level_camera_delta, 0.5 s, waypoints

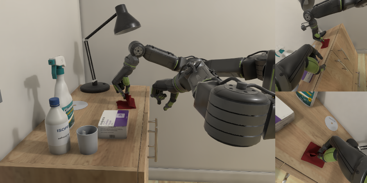R -61 360 1012, 23 97 1, -97 23 -3, 0, tips 12 38 125, 20 47 124, 7 45 63, -10 43 56, -22 42 51. L 91 314 795, -20 94 28, 55 34 -76, 10, tips 15 -29 124, 15 -64 126, 7 -44 74, -10 -40 66, -22 -39 60. Camera 405, 0 32 95, 100 0 0

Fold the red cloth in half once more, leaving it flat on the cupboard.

R496500500510518497501t503516495i499489495m500500500r500500500l500500500 L500500500t500500501i500500500m500500500r500500500l500500501
